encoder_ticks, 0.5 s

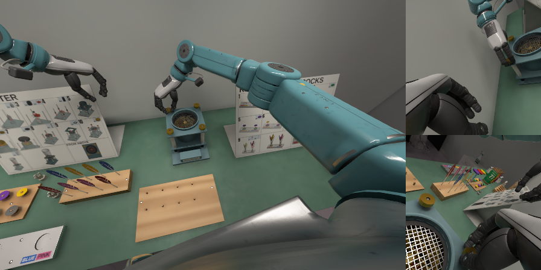R joints 90 12 -80 47 113 -71 -64, 599 -29 154, 0 5 -100, -5 100 5, 10, tips 18 35 125, 22 59 126, 3 61 126. L joints 83 29 -45 68 77 -84 -25, 633 189 253, 0 0 -100, -59 80 0, 19, tips 15 -30 125, 21 -64 126, 4 -64 125. Torso joints 270. Base. Head -19 53. Camera 152 -24 537, 57 -20 -80, -33 -95 0
3075,2184,1141,2585,3335,1244,1316,10,18,35,125,22,59,126,3,61,126,2994,2382,1538,2823,2920,1096,1768,19,15,-30,125,21,-64,126,4,-64,125,270,0,0,2048,1832,2649

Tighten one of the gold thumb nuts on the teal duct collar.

3074,2182,1141,2582,3333,1248,1317,14,17,32,125,22,62,126,4,63,126,2995,2380,1538,2820,2920,1096,1766,19,15,-30,125,21,-65,126,4,-64,125,270,0,0,2048,1834,2648
